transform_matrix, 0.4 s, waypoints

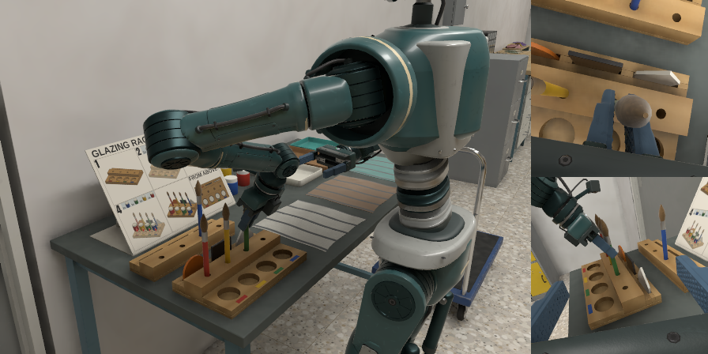R 329 -112 196, 25 96 -9, 97 -25 0, 110. L 358 142 119, 50 1 -87, 2 -100 0, 12. Base. Camera -287 925 614, 56 -75 -35, -80 -60 -1
right matrix: 0.022 0.968 0.248 0.329 0.086 -0.249 0.965 -0.112 0.996 0.000 -0.089 0.196; gripper: 0.110
left matrix: 0.866 0.016 0.500 0.358 0.014 -1.000 0.007 0.142 0.500 0.001 -0.866 0.119; gripper: 0.012
base: 0.000 0.000 0.000

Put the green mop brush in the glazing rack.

left matrix: 0.865 0.016 0.501 0.358 0.014 -1.000 0.007 0.142 0.501 0.001 -0.865 0.111; gripper: 0.000
